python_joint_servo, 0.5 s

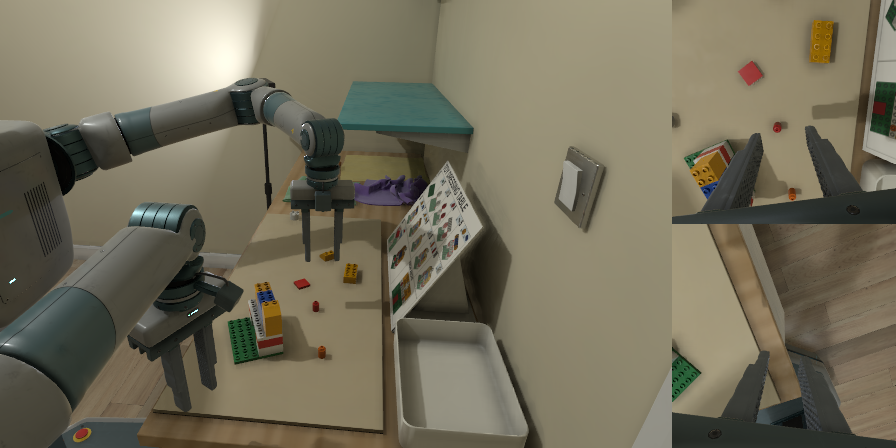R joints 93 47 -87 130 -85 93 -63, 461 -202 897, 0 0 -100, -56 -83 0, 36. L joints 104 31 -101 94 -79 85 -24, 636 151 924, 0 -1 -100, 100 7 0, 52. Torso joints 603. Base. Camera 658 -642 1384, 1 90 -44, 100 0 2
right.servo_j([1.624, 0.823, -1.510, 2.271, -1.482, 1.621, -1.101])
right.gripper.move(0.036)
left.servo_j([1.809, 0.547, -1.755, 1.649, -1.371, 1.488, -0.424])
left.gripper.move(0.052)
torso.move(0.603)
base.move(0.000, 0.000, 0.000)

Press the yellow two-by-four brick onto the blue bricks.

left.servo_j([1.678, 0.645, -1.775, 1.405, -1.465, 1.437, -0.948])
